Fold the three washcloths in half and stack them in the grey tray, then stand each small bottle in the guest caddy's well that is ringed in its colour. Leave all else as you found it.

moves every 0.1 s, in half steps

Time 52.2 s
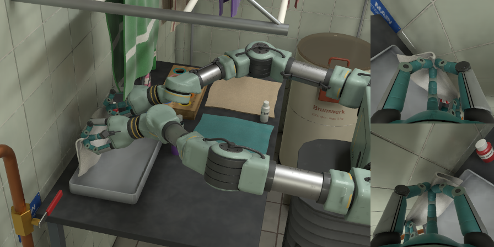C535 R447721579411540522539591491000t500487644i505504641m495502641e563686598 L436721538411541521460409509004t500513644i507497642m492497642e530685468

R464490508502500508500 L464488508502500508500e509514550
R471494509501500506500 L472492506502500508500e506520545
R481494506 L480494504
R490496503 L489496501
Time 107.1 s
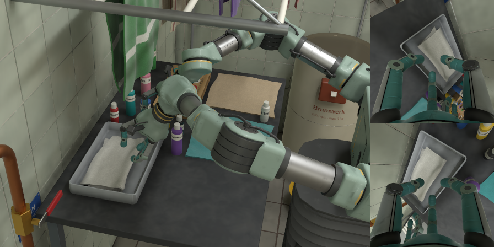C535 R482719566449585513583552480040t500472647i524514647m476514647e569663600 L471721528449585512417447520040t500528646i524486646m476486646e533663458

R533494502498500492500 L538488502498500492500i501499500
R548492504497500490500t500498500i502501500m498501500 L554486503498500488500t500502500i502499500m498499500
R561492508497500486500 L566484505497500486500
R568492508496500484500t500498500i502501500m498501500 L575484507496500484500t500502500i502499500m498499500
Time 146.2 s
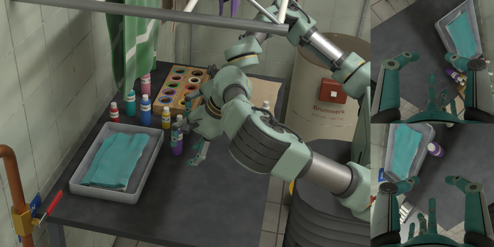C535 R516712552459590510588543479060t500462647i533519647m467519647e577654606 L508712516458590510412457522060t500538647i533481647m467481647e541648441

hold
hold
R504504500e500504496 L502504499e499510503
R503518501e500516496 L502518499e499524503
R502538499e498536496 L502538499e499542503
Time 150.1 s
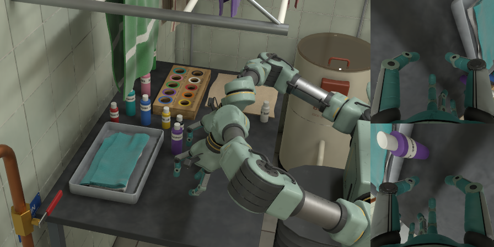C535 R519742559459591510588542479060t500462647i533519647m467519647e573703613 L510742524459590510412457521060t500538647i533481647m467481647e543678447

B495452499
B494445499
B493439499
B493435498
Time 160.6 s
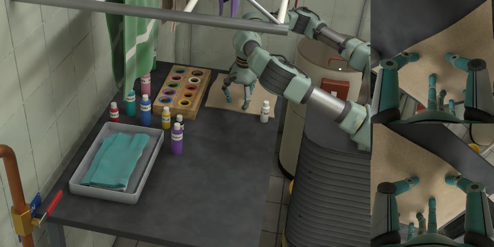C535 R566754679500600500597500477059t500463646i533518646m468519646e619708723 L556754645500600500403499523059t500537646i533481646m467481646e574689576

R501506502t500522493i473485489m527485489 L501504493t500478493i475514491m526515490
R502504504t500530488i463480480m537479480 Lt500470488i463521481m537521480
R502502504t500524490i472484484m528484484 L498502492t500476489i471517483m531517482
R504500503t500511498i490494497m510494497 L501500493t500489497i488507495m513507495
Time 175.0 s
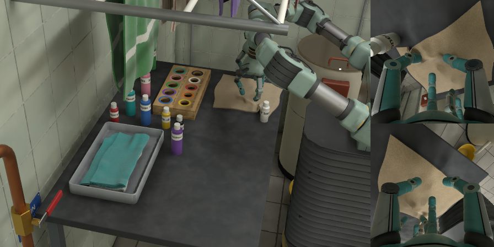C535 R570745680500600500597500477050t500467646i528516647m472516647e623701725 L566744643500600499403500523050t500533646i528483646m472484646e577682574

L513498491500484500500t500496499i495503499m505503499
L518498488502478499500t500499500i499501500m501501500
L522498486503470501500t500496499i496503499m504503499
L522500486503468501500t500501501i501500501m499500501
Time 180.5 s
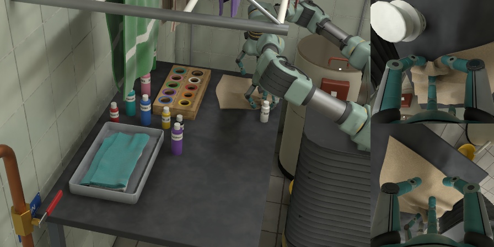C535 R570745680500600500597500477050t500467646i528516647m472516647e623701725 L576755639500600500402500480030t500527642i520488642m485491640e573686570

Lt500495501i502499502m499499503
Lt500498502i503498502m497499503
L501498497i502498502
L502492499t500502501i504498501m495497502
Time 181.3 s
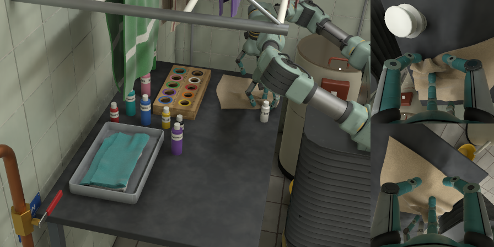C535 R570745681500600500597500477050t500467646i528516647m472516647e623701725 L576750640500600500402500480051t500534647i529483646m472484646e574684570

L477426503500514500500t500499500i499500500m500500501
L459438504502522499500t500494499i495503499m506503499
L439456506502528499500t500498500i499500500m501501500
L427476508501532502500t500495500i496502500m505503500
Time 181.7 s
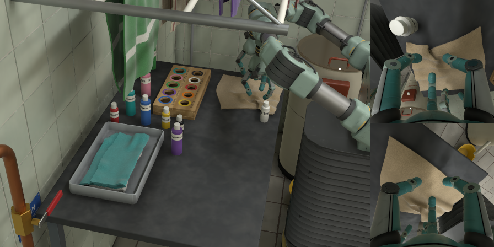C535 R571745681500600500597500477050t500467646i528516647m472516647e623701725 L570741641500600500400500490048t500532646i528484646m473484646e577679570

L425488509501532506500t500494500i495503500m505503500
L431498508500532513500t500492500i494504500
L438504507501530518500t500491497i488507496m512507496
L446510504502528521500t500496500i497502500m503502500
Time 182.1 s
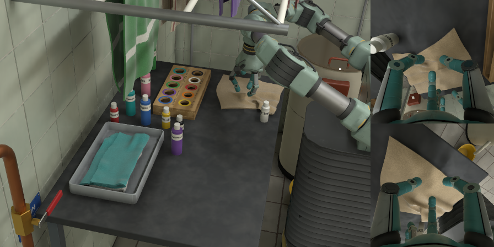C535 R570745680500600500597500477050t500467646i528516647m472516647e623701725 L558740642496600500400496508033t500524646i521488646m479488646e578680573

L454514504502526521500t500495501i496502501m504502501
L465516503503522519500t500493502i495503502
L476514502503518514500t500496501i497502501m503502501
L487510500503512510500t500496500i496503500m504503500
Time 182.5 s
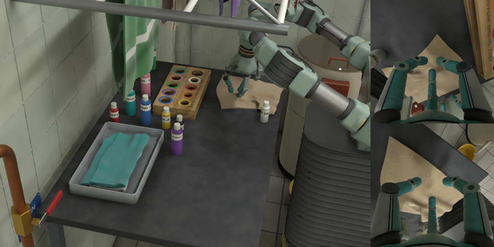C535 R570745680500600500597500477050t500467646i528516647m472516647e623701725 L552742643486599503403485520021t500517647i516491647m483490647e577681573

Lt500496498i496502498m504502498
Lt500498500i499500500m501501500
Lt500497498i496502498m504502498
Lt500493497i492505496m509505496
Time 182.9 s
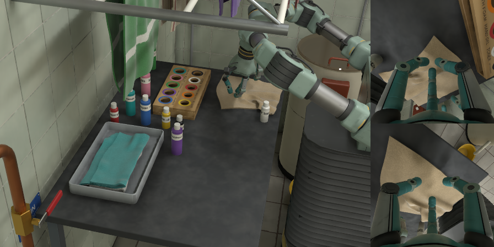C535 R570745680500600500597500477050t500467646i528516647m472516647e623701725 L551743643484599504404483523015t500514646i513492646m486492646e576681572

Lt500501501i500500501m501500501
Rt500501500i499499500m501499500 Lt500503502
R507494492t500502500i496498499m504498499
R513492482t500500501i499500500m501500500 Li501499501
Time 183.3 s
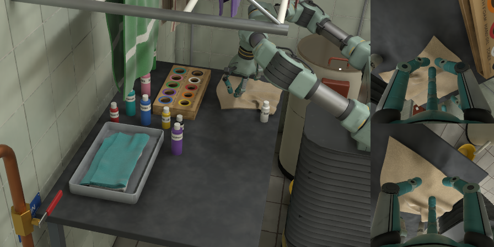C535 R571745680500600500597500477047t500468646i527516646m473516646e623701725 L551743643484599504404483523013t500515647i513493647m488493647e576681572

R524488464501500502500t500504500i497498500m504498500 L501498497
R532484446t500501500i499499500m501500500 Lt500499500m500501500
R541482428502500504500t500510497i488493496m512493496 L500500496
R546484416500500504500t500505500i497498500m503498500 L498502496
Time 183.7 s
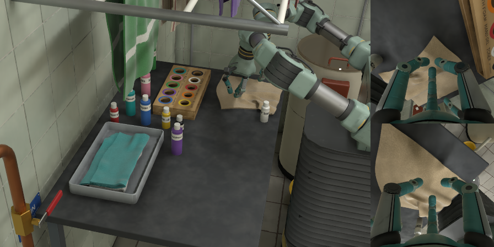C535 R575743673499600501597501477038t500471646i523513646m477513646e621700723 L551743643484599504404483523013t500514647i513492647m487493647e576681572

R544488408500500504500t500507501i495498501m502499501 L497502495
R542492405500500504500t500506499i493496498m507496498 L497502495
R537496400t500502500i498499501m502499501 L495502496
R533500398500500504500t500504500i498499501m502499501 L495502496
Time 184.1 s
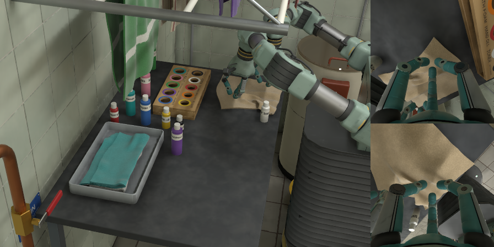C535 R581742659496600501597504477023t500479645i516509645m483510645e616700718 L550744643484599504404483523013t500514647i513492647m487493647e576682572

R528504396t500502501i499499502m501499502 L495504496
R522510397500500504500t500503501i497498501m503498501 L493506495499500498500
R515524410t500504500i496497500m504497500 L492518493
R507542428t500505500m504498500 L492532493498500496500
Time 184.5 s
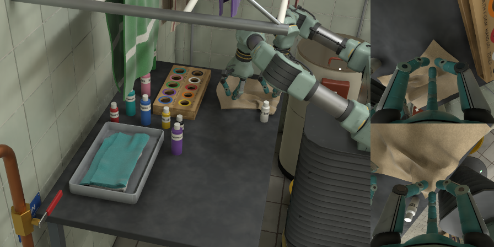C535 R585743643494600501597506477018t500483647i515508647m485509647e607701707 L549745642484599504404484523013t500514647i513492647m487493647e575683572

R502550453501500502500t500507497i490494495m510494495 L493538495498500496500
R500548475t500501500i499500500m501499500 L495536496
R501532488t500502499i496498498m504498498 L499524498
Rt500497502i503502502m497502502
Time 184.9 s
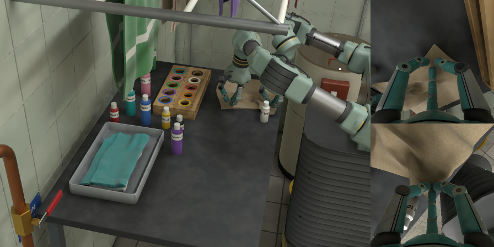C535 R585751637494600502597507477008t500487646i510506645m490506645e603706703 L547751642486599503404486523013t500514647i513492647m487493647e574686572

Rt500499501
R502500499
hold
hold
R502498499
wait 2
L502496499
hold
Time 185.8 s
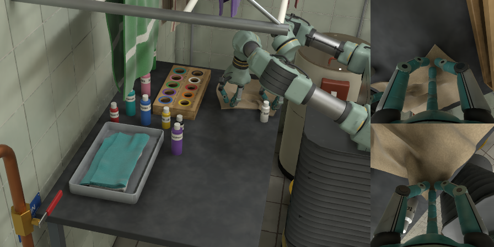C535 R585752637493600502597507477011t500486646i512507646m488507646e603707703 L548752642486599503404486523013t500514647i513492647m487493647e574687572

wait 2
R502500499 L503500501501500497500
R500502500
R500504500498500501500 L502504499
R500506500 L500504500
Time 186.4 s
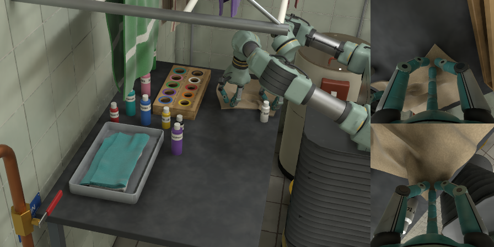C535 R584752637493600502597507477011t500486646i512507646m488507646e603707703 L548752642487599503404487523013t500514647i513492647m487493647e573687572

L500506500
R502504499
R502504499 L502504499
R502504499 L499506498
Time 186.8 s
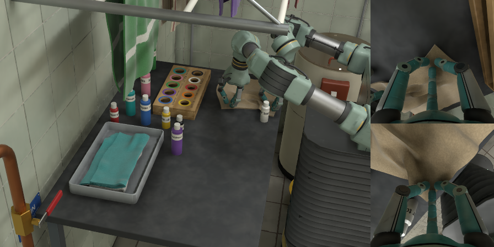C535 R584753637493600501597507477011t500486646i512507646m488507646e603708703 L547753642487599503404487523013t500514647i513492647m488493647e573688572

R502504499 L497506499i500501500
R501506497 L493506499m500499500
L491506500
R500504496i501501501 L487504500
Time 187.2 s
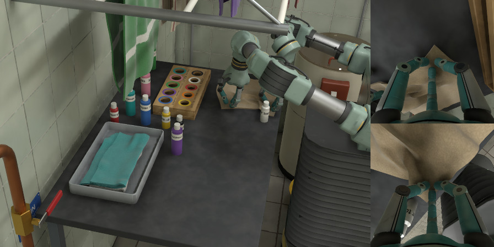C535 R585754637493600501597507477011t500486647i512506646m488506646e603709703 L547753642487599503404487523014t500514647i513491647m488492647e573688573

R500502496i501502501 L482504501i499502499m500501500
R501502493m499501501 L478502501i499503499
R501502493 L478502501m500502500
R502502492 L478500501i501504500m499503500
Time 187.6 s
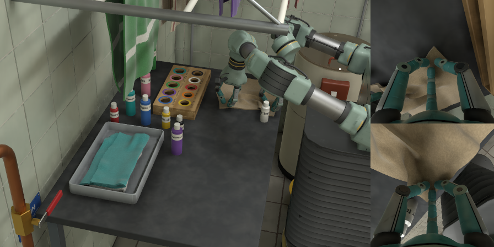C535 R585754637493600501597507477011t500486647i513506646m489506646e603708703 L544753643487599503404487523013t500514647i511492646m488491646e573689574

R502502492i499503500 L478500501m499504500
R502502492i498503501m497502502 L478500501
R501502490 L479500500m499504500
R501502490i497504500 L479500500
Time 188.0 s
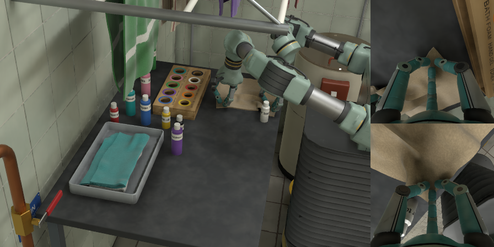C535 R585754636493600501597507476012t500486647i515505647m489507646e603708702 L541754643487599503404487523012t500514647i512494646m488492646e573690575

R501502490i496504500m497502502 L479500500
R501502490m496502501 L479500500i501500501
R502502492i495505500 L481500499
R502502492i494505499 L483500498
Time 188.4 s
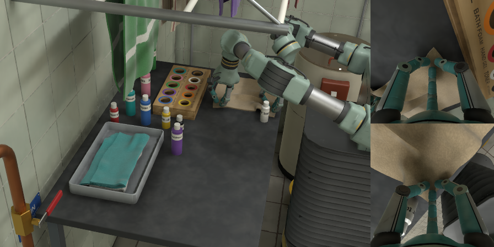C535 R585754635493600501597507477013t500486647i514506647m488507646e602708701 L538754643487599503404487523012t500514647i512493647m488493646e573691577

R502502492 L486500499
Rm497501502 L488500499
Ri496504500 Lm499501501
Ri497503500 Li501500500
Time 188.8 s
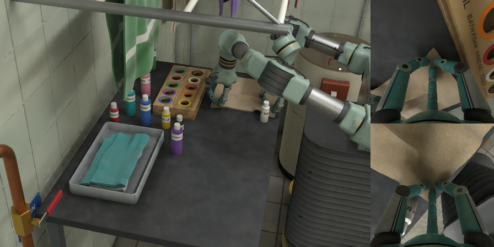C535 R585754635493600501597507477012t500486647i511508646m488507647e602708701 L536753644487599503404487523012t500514647i512493647m488494647e573691578

hold
Ri498502500
Ri499502500m496501501
Ri499501500 Lm499501500
R503500496 L499498498i501501500
R502490499i500501500m495501502 L501492497501500502500
R502478504501500497500t500498500i502502500m494502502 L505482497502500504500t500502500i503500500m497500500
R500462516m494503502 L512470496
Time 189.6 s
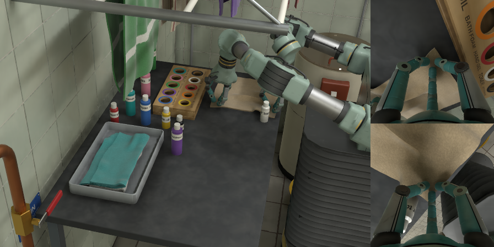C535 R585752635494600501597506477015t500485647i511509646m484508648e602708701 L536752643487599504404486523014t500515647i514493646m486493647e573691577

R499452532500500496500t500496500i505501500m495503500 L519462497500500504500t500504500i504498500m496498500
R500456555500500496500m500501499 L525464496498500501500i502498500m498498500
R501466572t500496500i505501500m500501498 L528472496499500498500t500504500i503497500m497497500
R498478585500500496500m500501499 L529482498500500496500t500503500
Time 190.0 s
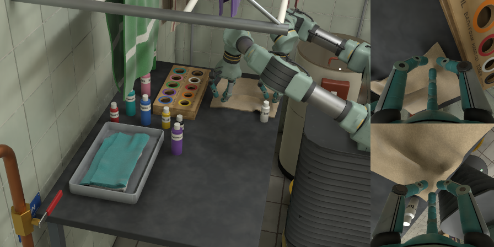C535 R584746644496600501597504477023t500481647i516510646m483510647e606703706 L540747643486599503404486523023t500519647i517491646m483491647e575687576

R496484589t500495500i505502500m497502499 L530488497500500496500t500505500i504497500m496497500
R492490591500500496500m497502500 L533492498499500494500
R485492590t500495500i505502500m495503500 L537494496499500494500t500505500i504497500m496497500
R477496588t500496500 L541496496498500492500t500504500i504498500m496498500
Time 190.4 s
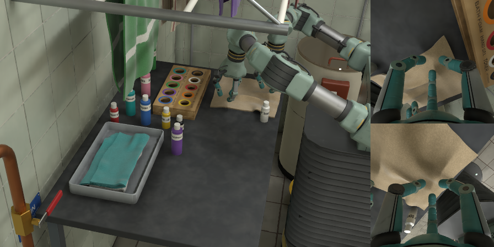C535 R583745658498600501597502477033t500475647i521512646m479512646e615701717 L545746643489599503403489523033t500525647i521488646m479488647e575685575

R469500585499500498500t500495500i505503500m495503500 L546498496497500490500t500505500i504498500m496497500
R462504582t500496500 L548500497496500488500t500504500i504498500m496497500
R456506578499500498500t500495500i505503500m495503500 L550500496496500488500t500505500i504497500m496497500
R452508571m497502500 L550502496499500489500t500504500i504498500m496498500
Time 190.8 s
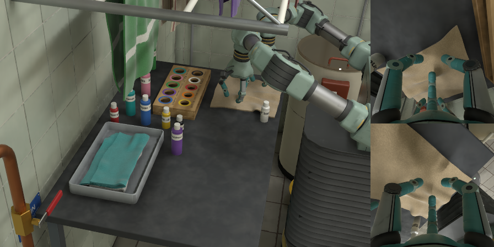C535 R576746671499600500597501477045t500470647i526515646m474515646e621701723 L552747643495600501403495523044t500530647i526485646m474485647e575684574

R454510561502500499500t500497500i503502500m497502500 L547502495499500489500t500504500i504498500m496498500
R462508548502500499500t500498500 L538502495t500502500
R472506533 L529502495499500494500i501499500
hold
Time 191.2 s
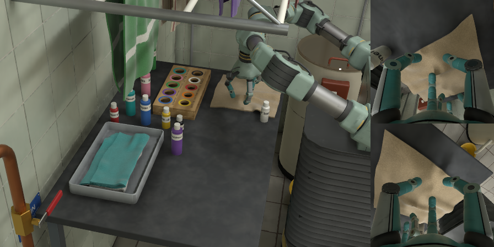C535 R570747679500600500597500477050t500467647i528517646m471517646e622702724 L558747642499600500403499523050t500533647i529484647m471483647e575684573

L510500497
hold
hold
hold
R498508496 L504506498
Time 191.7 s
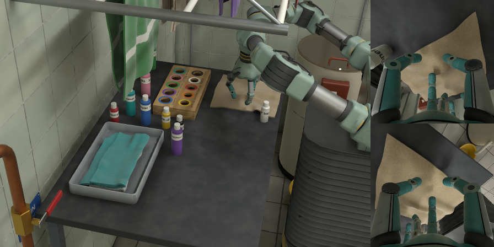C535 R570748680500600500597500477050t500467647i528517646m471517646e622702725 L559748642500600500403499523050t500533647i528483647m471483647e575684573

R495518496 L508516498500502500500
R495524496 L508522498
R498522496 L505524497
R501514497
